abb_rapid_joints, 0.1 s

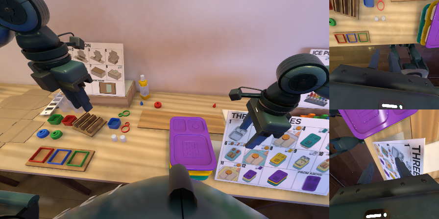R joints 96 62 -88 128 96 -94 -17, 351 -227 250, 0 0 -100, 99 -11 0, 60. L joints 97 65 -69 125 109 -110 49, 337 258 346, 0 0 -100, -26 -96 0, 26. Torso joints 444. Base. Head 6 45. Camera 111 7 575, 71 7 -70, 10 -100 0
T_ROB_R: MoveAbsJ [96.0,61.9,-88.4,128.2,96.3,-93.6,-17.4], vmax, fine, tool0;
T_ROB_R: g_MoveTo 60.1;
T_ROB_L: MoveAbsJ [97.2,65.0,-69.4,124.8,108.9,-109.7,48.6], vmax, fine, tool0;
T_ROB_L: g_MoveTo 25.5;
Set_torso [444.0];
Set_base [0.0,0.0,0.0];
Set_head [5.6,44.6];

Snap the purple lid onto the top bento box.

T_ROB_R: MoveAbsJ [94.0,62.3,-89.5,128.5,93.8,-92.0,-17.7], vmax, fine, tool0;
T_ROB_L: MoveAbsJ [97.3,64.9,-69.5,124.7,108.8,-109.8,48.6], vmax, fine, tool0;
